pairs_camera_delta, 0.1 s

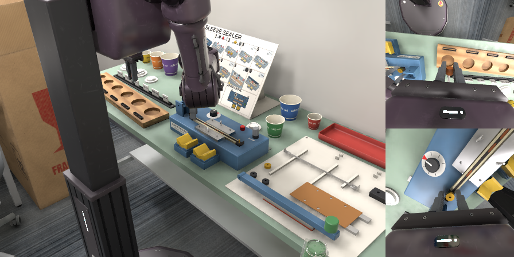R 4 -55 1430, 6 85 52, -13 52 -84, 29. L -223 -191 1465, 6 85 52, -64 -37 68, 17. Base. Camera 779, -6 -85 -52

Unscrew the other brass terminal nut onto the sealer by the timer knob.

R: position x=+0 y=+0 z=-1 rotation rx=+1.1 ry=+10.7 rz=+6.4 | L: position x=+0 y=+0 z=+0 grip=-17 | base forward=+0 left=+0 turn_left=+0.0
